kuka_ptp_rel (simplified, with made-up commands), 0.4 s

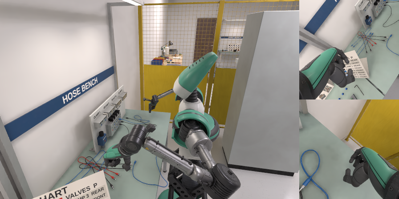R joints 54 94 -80 101 43 -54 110, 396 -595 57, 18 6 -98, 26 -96 -1, 11, tips 17 29 106, 17 65 108, 6 44 74, -10 41 66, -21 39 59. L joints 104 114 -68 111 114 -88 -23, 290 482 380, 0 0 -100, -91 42 0, 10, tips 17 -29 107, 18 -65 108, 6 -44 74, -10 -40 66, -21 -39 60. Torso joints 333. Base. Camera 77 950 886, 18 -90 -40, -98 -20 -1

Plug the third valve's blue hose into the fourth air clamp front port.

R: PTP_REL {A1 2.53, A2 -3.06, A3 4.88, A4 -7.86, A5 19.42, A6 -1.61, A7 -35.54}
R: GRIP(10.9)
L: GRIP(9.7)
